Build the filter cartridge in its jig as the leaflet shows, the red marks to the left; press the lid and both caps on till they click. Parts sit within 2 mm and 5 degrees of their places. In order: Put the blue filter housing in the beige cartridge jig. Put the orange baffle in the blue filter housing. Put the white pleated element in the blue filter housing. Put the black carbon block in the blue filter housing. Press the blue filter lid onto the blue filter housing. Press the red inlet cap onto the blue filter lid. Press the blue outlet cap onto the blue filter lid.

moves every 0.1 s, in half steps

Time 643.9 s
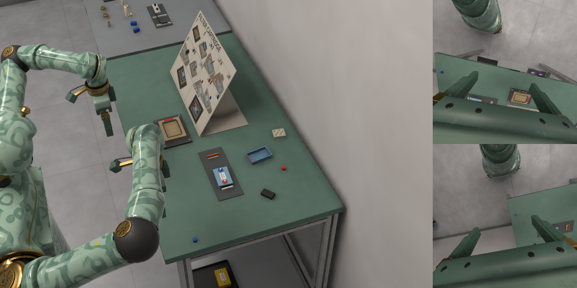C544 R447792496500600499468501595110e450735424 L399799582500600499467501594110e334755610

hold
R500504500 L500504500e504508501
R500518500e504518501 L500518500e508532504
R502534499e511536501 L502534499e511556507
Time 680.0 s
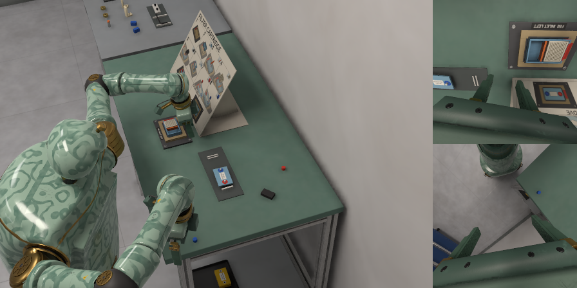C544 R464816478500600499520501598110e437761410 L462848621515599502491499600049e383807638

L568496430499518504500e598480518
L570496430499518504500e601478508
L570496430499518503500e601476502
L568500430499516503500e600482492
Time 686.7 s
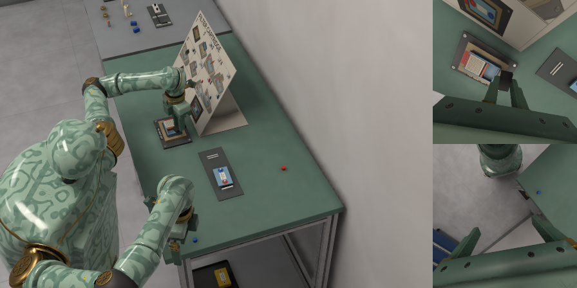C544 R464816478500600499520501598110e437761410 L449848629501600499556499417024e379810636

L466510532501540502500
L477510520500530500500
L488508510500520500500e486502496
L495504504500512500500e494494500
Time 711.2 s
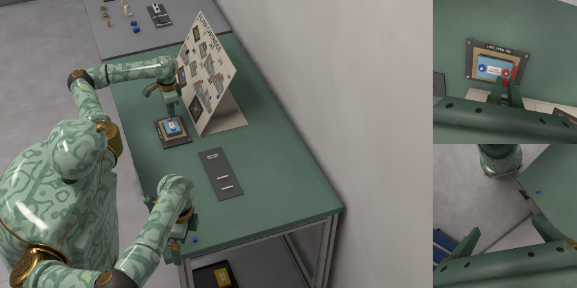C544 R464816478500600499520501598110e437761410 L441850647500600500468500595013e370799634

L488510495
L492510496
L496510499
L498510501e500512500
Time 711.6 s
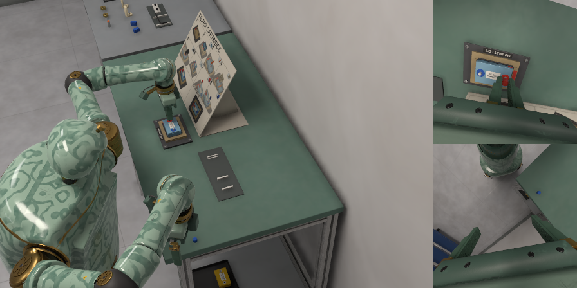C544 R464816478500600499520501598110e437761410 L439852646500600500468500595013e368800633

L498508501
L500508500
L500508500
L500508500
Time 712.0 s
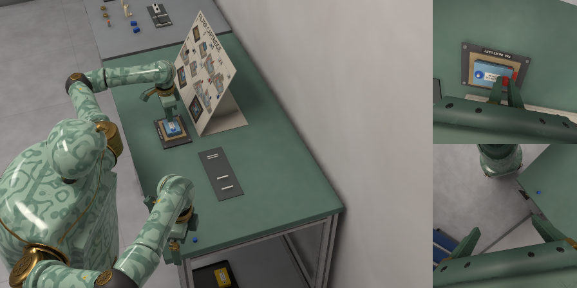C544 R464816477500600499520501598110e437761410 L439854646500600500468500595013e369801633

L498508501
L497508499
L497510499
hold
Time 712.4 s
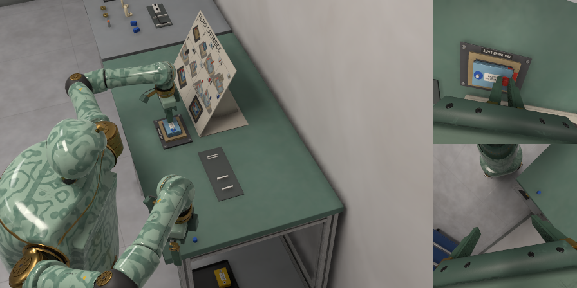C544 R464816477500600499520501598110e437761410 L439855646501600500468500595013e368802633

hold
L497504499
L497500499
L497496499
L497492499
hold
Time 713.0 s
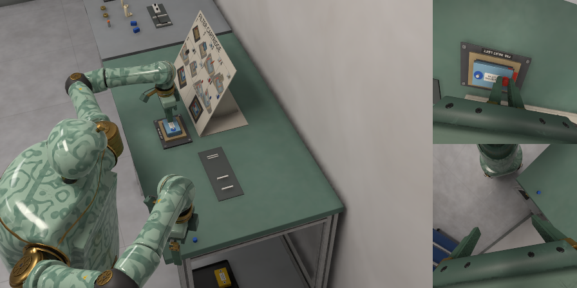C544 R464816478500600499520501598110e437761410 L439854646500600500468500595013e368801633

hold
L498496501
hold
hold
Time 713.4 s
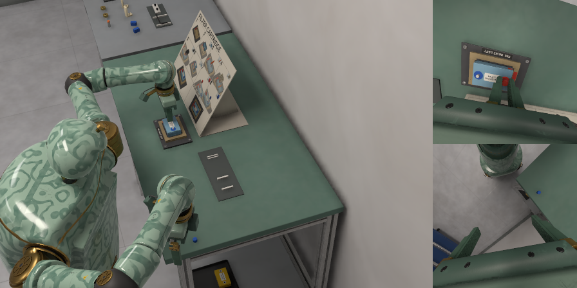C544 R464816478500600499520501598110e437761410 L439854646500600500468500595013e368801633

hold
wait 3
L500502500
L500506500
hold
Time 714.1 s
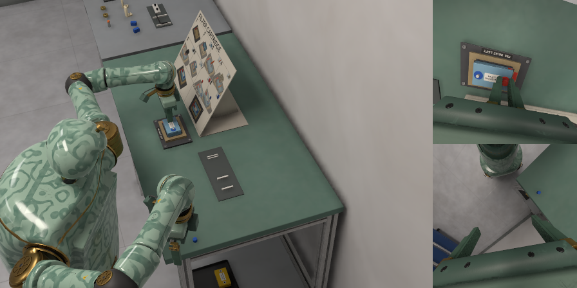C544 R464816478500600499520501598110e437761410 L439855646500600500468500595013e368801633

L498502501500500500511
hold
hold
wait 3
R493498492 L499490498e500502500
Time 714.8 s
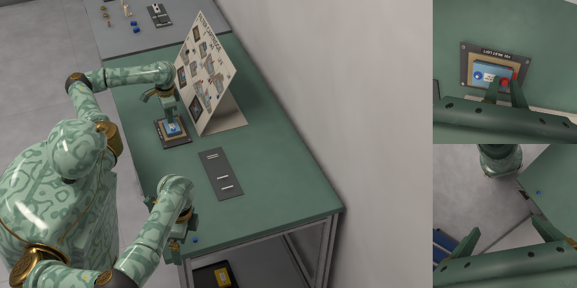C544 R464816478500600499520501598110e437761410 L439855646500600500468500595024e368801633

R488500481 L501480496e500496500
R482500468 L510476484e508488504
R476500457 L519478467e517484507
R473498454 L531482446e522482510
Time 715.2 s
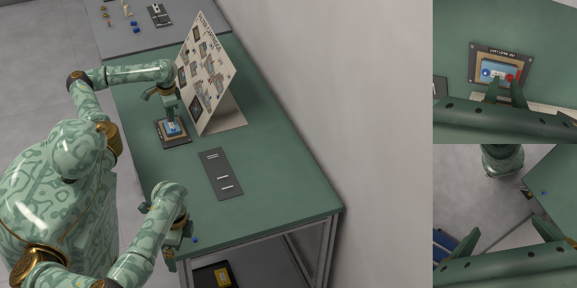C544 R460816471500600499520501598110e433761403 L441850643500600500468500595024e370799634

R471500453500500500500 L540488427e538482513
R472500452 L545492415e549484516
R476500455 L543494409500500500514e553486517
R479498467500500500500 L540496406e557486516
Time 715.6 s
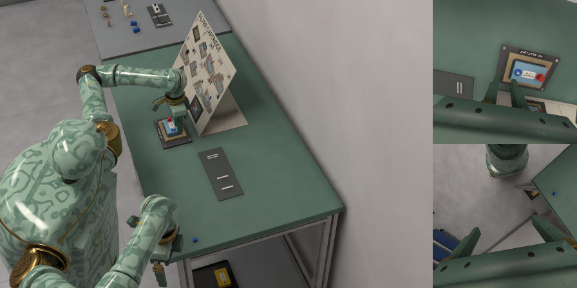C544 R455816461500600500520500598110e425763394 L450848625500600501468499595029e380795637

R487500479 L539496404e567492515
R495500491 L537496403e577496512
L532498402e584498507
L528500401497500499500e590506501
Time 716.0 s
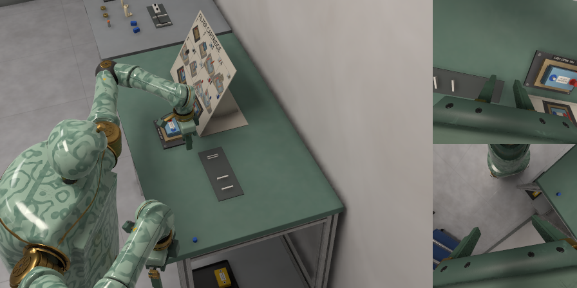C544 R453816458500600500520500598110e423763391 L459848604500600501468499595038e397794640

L527498399
L525498400
L523500399
L520500397
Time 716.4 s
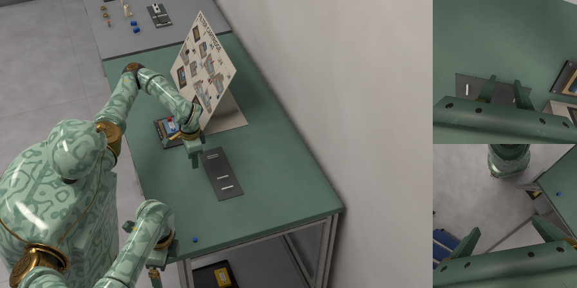C544 R453816458500600500520500598110e423763391 L464848582500600501468499595038e420797638

L516502398
L512502398
L511502396
L510504396e601508427
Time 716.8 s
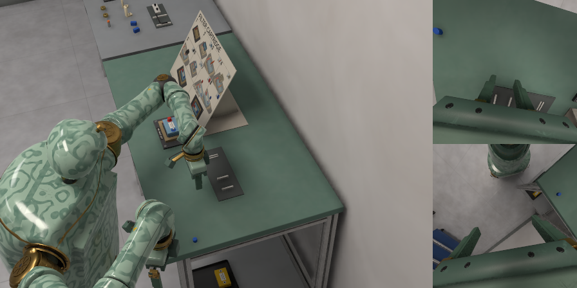C544 R453816458500600500520500598110e423763391 L468849559500600501468499595038e445803626

L506506398e591504423
L501506397e584506415
L499508398e574506410
L498510400e563506407
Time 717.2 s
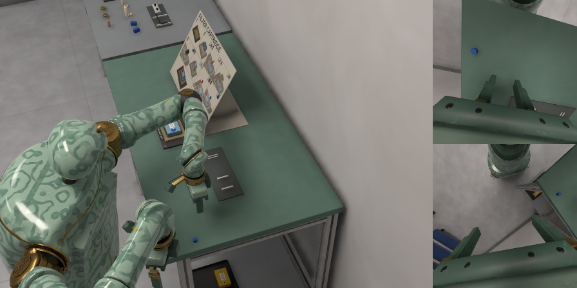C544 R453816458500600500520500598110e423763391 L469850537500600501468499595038e465804607

L494512408e552508411
L493514423e537512425
L492516442
L494516460
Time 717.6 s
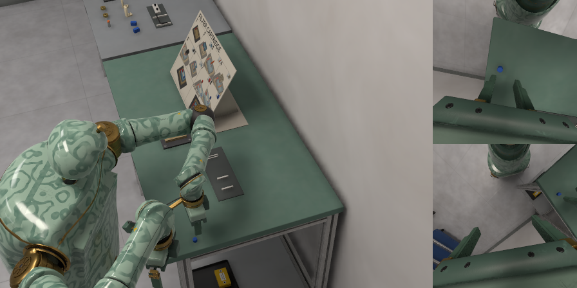C544 R453816458500600500520500598110e423763391 L468854519500600501468499595038e474805590

L495514476
L498510488
L499506496
hold
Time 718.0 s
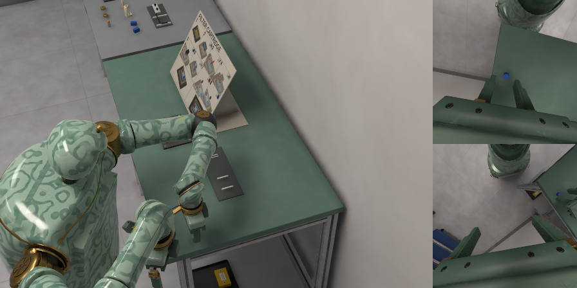C544 R453816458500600500520500598110e423763391 L467856516500600500468500595038e475807586

hold
L500500500
hold
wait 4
L499506503500500500488
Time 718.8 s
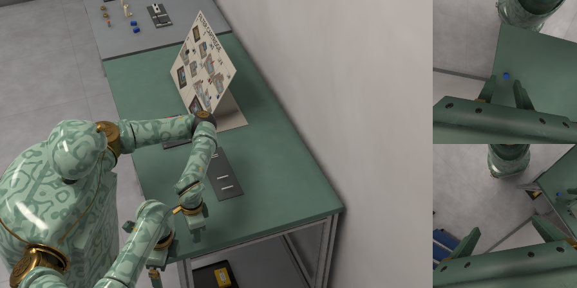C544 R453816458500600500520500598110e423763391 L467856516500600500468500595038e475807587

L497514503
L496520501
L496522501
L496520501
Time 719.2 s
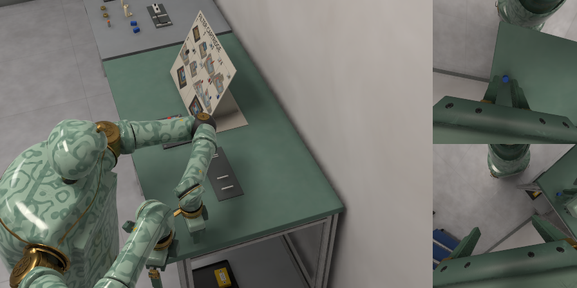C544 R453816458500600500520500598110e423763391 L467860516500600500468500595026e474810587

L499518503
L498512501
hold
L500500500
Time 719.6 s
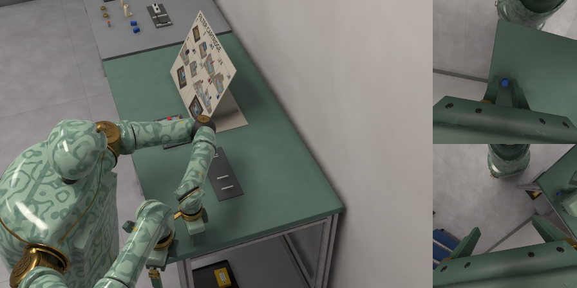C544 R453816458500600500520500598110e423763391 L467863516500600500468500595026e474812587

L500500500500500500482
hold
hold
hold
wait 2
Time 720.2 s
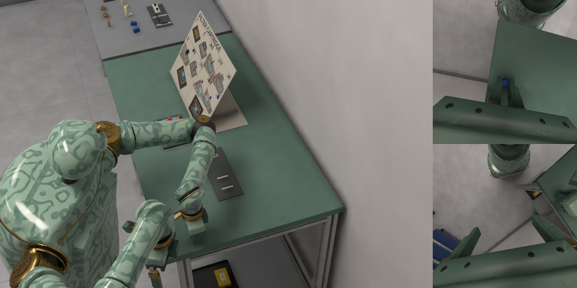C544 R453816458500600500520500598110e423763391 L467863516500600500468500595013e474812587

L498488501
L499478503
L502468512e499482511
L506460525e493478525
